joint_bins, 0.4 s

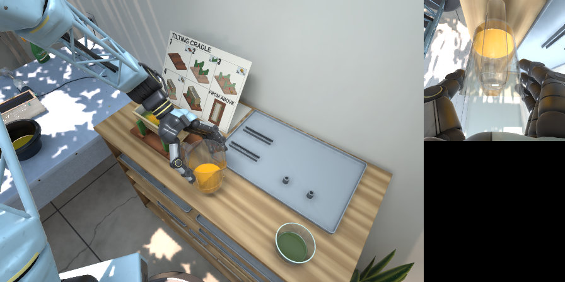R joints 5 25 -21 124 -37 59 52, 393 -322 169, -54 -45 -72, 64 -77 0, 109, tips 0 -71 176, 30 56 178, 0 62 178, -30 59 178. Torso joints 516. Base. Camera -10 -266 756, 62 -13 -78, -25 -97 -4

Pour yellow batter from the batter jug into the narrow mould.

128 144 128 132 125 111 138 158 128 128 128 128 128 128 128 128 128 128 128 128 128 128 128 128
